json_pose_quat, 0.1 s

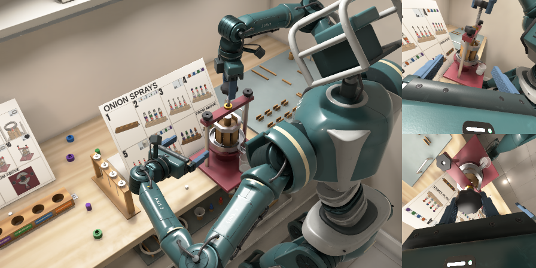R 365 90 297, 3 0 -100, -90 43 -3, 49. L 327 283 203, 25 -95 -21, -97 -25 0, 109. Base. Camera -399 807 1057, 58 -46 -67, -64 -77 -3
{"right": {"position": [0.365, 0.090, 0.297], "rotation": [0.014, -0.531, 0.847, -0.007], "gripper": 0.049}, "left": {"position": [0.327, 0.283, 0.203], "rotation": [0.386, 0.614, -0.475, 0.498], "gripper": 0.109}, "base": [0.000, 0.000, 0.000]}

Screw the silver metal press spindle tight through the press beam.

{"right": {"position": [0.365, 0.090, 0.295], "gripper": 0.043}}
